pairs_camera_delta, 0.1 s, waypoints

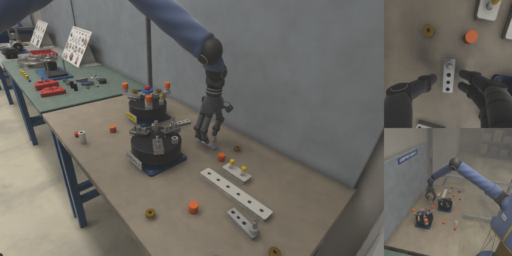R 72 28 971, -5 87 48, -66 33 -67, 47, tips 0 -36 177, 15 34 178, -15 34 178. Base. Camera 540, 5 -88 -48

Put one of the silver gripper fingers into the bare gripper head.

position x=-2 y=+10 z=+5 rotation rx=-0.1 ry=-0.4 rz=-0.5 grip=-6 thumb thumb_x=+0 thumb_y=+3 thumb_z=+0 index index_x=+0 index_y=-3 index_z=+0 middle middle_x=+0 middle_y=-3 middle_z=+0 | base forward=+0 left=+0 turn_left=+0.1
